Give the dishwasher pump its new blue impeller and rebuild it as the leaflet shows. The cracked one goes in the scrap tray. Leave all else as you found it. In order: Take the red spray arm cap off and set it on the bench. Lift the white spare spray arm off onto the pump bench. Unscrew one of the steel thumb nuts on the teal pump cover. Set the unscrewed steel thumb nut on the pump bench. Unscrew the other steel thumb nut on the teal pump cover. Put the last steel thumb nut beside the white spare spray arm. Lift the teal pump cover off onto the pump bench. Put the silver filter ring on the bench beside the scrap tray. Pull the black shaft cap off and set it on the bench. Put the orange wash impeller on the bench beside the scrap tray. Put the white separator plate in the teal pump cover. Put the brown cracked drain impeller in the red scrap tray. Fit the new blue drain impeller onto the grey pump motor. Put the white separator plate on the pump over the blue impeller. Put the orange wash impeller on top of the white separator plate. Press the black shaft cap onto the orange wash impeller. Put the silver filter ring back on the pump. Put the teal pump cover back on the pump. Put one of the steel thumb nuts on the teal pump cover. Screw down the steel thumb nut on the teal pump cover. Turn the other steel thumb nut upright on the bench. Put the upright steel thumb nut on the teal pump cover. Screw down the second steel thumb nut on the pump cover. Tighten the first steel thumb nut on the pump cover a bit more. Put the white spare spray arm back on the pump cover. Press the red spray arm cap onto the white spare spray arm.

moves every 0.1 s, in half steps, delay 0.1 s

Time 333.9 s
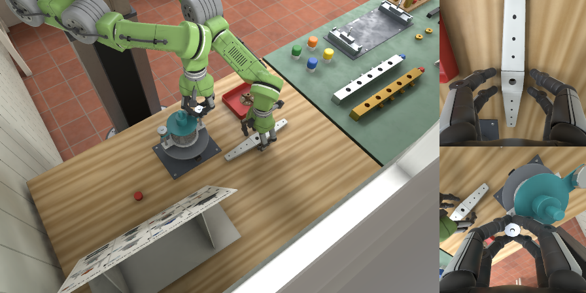C559 R482681392500600500402500518000t519493646i518506645m482506645r482495645e411626423 L529720392499600499557500418056t518536647i518464647m482464647r482536647e484638451

R497496501498578499500
R496496499498578499500
R496496499500578500500
R497496501500578500500
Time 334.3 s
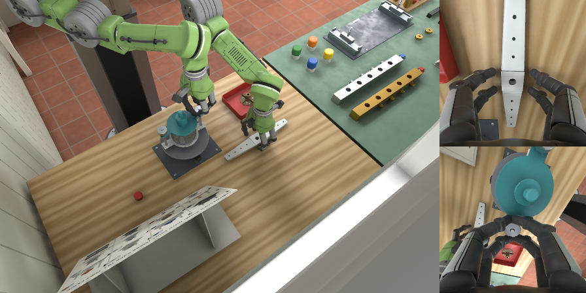C559 R482681391500600500427500569000t519493646i518505645m482505645r482496645e411629423 L529720392499600499557500418056t518536647i518464647m482464647r482536647e484638451

R496496499500576500500
R496496499500578500500e503500495
R496496499500578500500
R496496499501578498500
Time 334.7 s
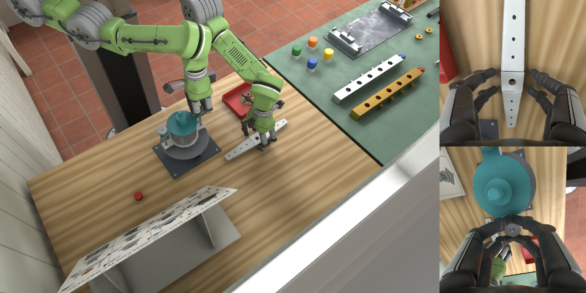C559 R482681391500600500469500595000t519493646i518505645m482506645r482496645e412630423 L529720392499600499557500418056t518536647i518464647m482464647r482536647e484638451

R496496499501578498500
R496496499500578500500
R496496499500578500500
R494496501500578500500
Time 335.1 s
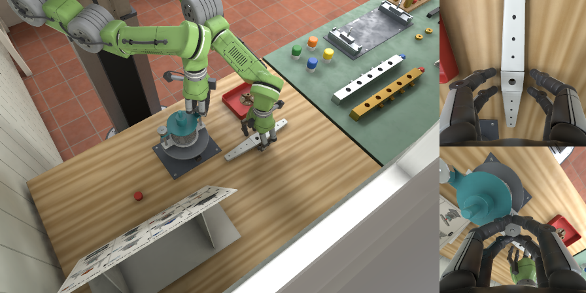C559 R482681391500600500531500595000t519493646i518505645m482506645r482497644e412633422 L529720392499600499557500418056t518536647i518464647m482464647r482536647e484638451

R494496501500578500500
R494496501500578500500
R494496501500572500500
R494496501500546500500i500485492m500483491r500512493
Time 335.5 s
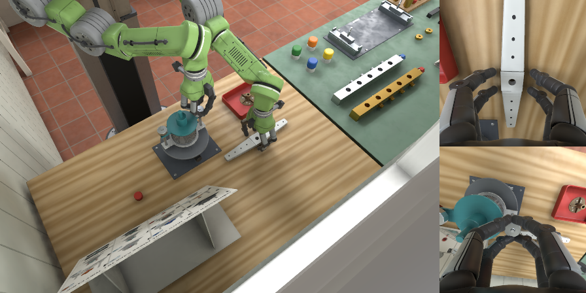C559 R482681391500600500576500565000t519493646i518505645m482507645r482498644e412636422 L529720392499600499557500418056t518536647i518464647m482464647r482536647e484638451

R494496501500518500500
hold
R496498502500498500500
hold
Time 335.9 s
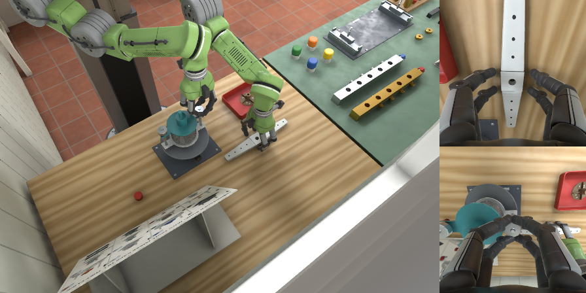C559 R482681391500600500581500559000t519493646i518505645m482507645r482498644e413636422 L529720392499600499557500418056t518536647i518464647m482464647r482536647e484638451

Rm500482490r500512494
Rm500482491
hold
Rt500507497i500492496m500490496r500507497
R494498501t500501500i500499500m500499500r500501500
Rt500499500i500501500m500501500r500499500
R494498501t500499500i500501500m500501500
R496496502t500498499i500502499m500501499r500498499
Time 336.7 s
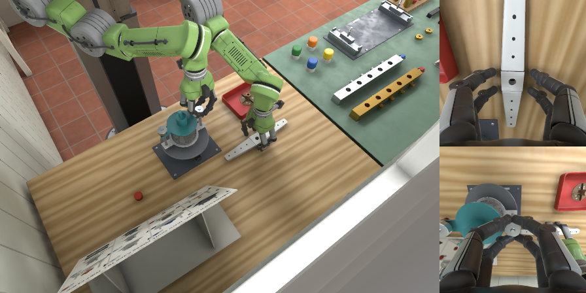C559 R482681391500600500580500559000t519491646i518506645m482509646r482497645e413636422 L529720392499600499557500418056t518536647i518464647m482464647r482536647e484638451

R496494502t500497500i500503500m500502500r500497500
R497478501t499491500i500511501m500508500r500487501
R496452499t499490500i500516501m500512500r500481501
R487428494t499493500i500517501m500511500r500480501
R468426483i500509501m500505501r500490501
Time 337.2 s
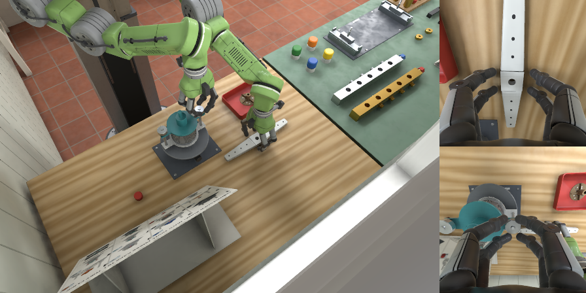C559 R482675390500600500580500559020t519482646i518517646m482518646r482483645e413632421 L529720392499600499557500418056t518536647i518464647m482464647r482536647e484638451

R448440469i500501501m500500501r500499501e474450489
R430466454e456460489
R418488446i500497500m500499500r500503500e452482489
R418502446e454500490
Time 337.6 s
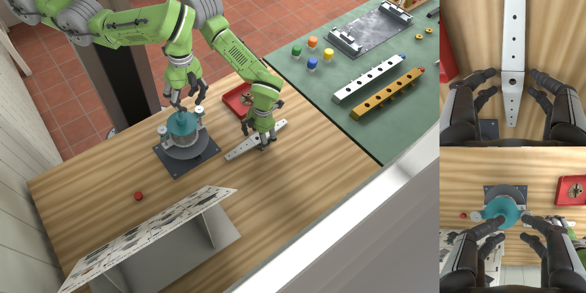C559 R473664384500600500581500559026t518480646i518522647m482520647r482478646e407625420 L529720392499600499557500418056t518536647i518464647m482464647r482536647e484637451

R428514453r500501500e464510489
R443528466e470516494
R462540478
R479548488
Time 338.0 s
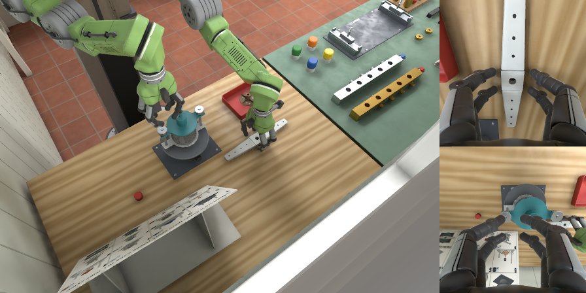C559 R458667374500600500581500559024t518480646i518520647m482520646r482480646e398627419 L528720391500600499557500418056t518536647i518464647m482464647r482536647e484638451

R489552495
R496550499
R497538501
hold
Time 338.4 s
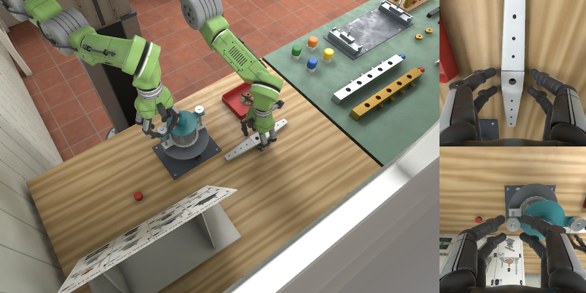C559 R456679372499600500581500559024t518480646i518520647m482520646r482480646e396634419 L528720392499600499557500418056t518536647i518464647m482464647r482536647e484638451

R497502501
hold
hold
hold
R499498502
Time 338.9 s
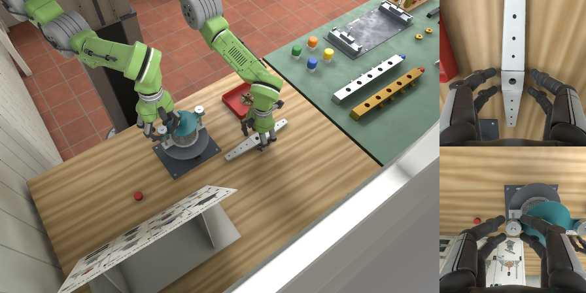C559 R456680372500600500581500559024t518480646i518520647m482520646r482480646e396635419 L528720392499600499557500418056t518536647i518464647m482464647r482536647e484638451

L498494503
R499496502
hold
L499496502
hold
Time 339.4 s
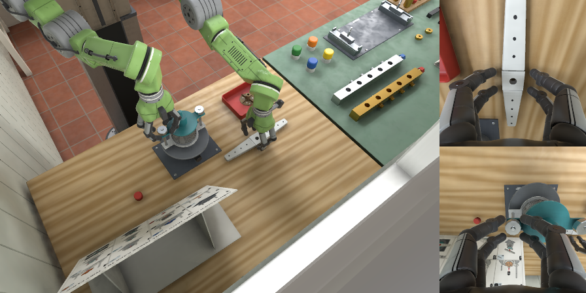C559 R456680372500600500581500559024t518480646i518520647m482520646r482480646e396634419 L528720392499600499557500418056t518536647i518464647m482464647r482536647e484638451

Rt500501500i500498500m500498500r500502500
R499502502t500504500i500495500m500495500r500505500
R499502502501504498500
R498502503501506498500t500504500i500495500m500495500r500505500
R496500502500506500500t500504500i500495500m500495500r500505500
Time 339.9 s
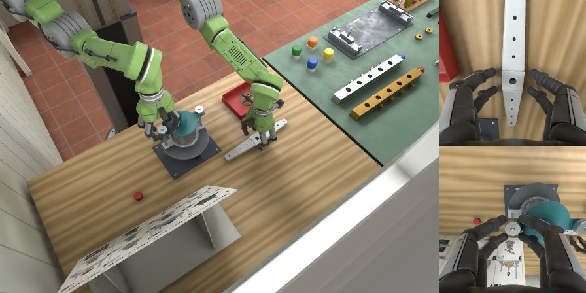C559 R456680372500600500581500558018t518483646i518517647m482516646r482483646e396635419 L529720392499600499557500418056t518536647i518464647m482464647r482536647e484638451

R499500502500504500500i500495500m500495500r500505500
R499498502498504499500t500504501i500495500m500495500r500505500
R497498501498508499500t500504500i500495500m500495500r500505500
R497498501500514500500t500505500i500495500m500495500r500505500
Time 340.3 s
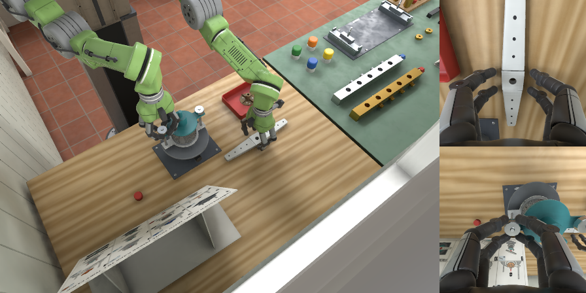C559 R456680372500600500584500555008t518487647i518511647m482511647r482489647e396636419 L528720392499600499557500418056t518536647i518464647m482464647r482536647e484638451

R499498502500536500500t500506500i500494500m500495500r500505500
R499500502500562500500m500495500r500505500
R499500502500576500500t500502499i500497499m500497499r500502499
R497500501500578500500t500508496i500491496m500489495r500509496
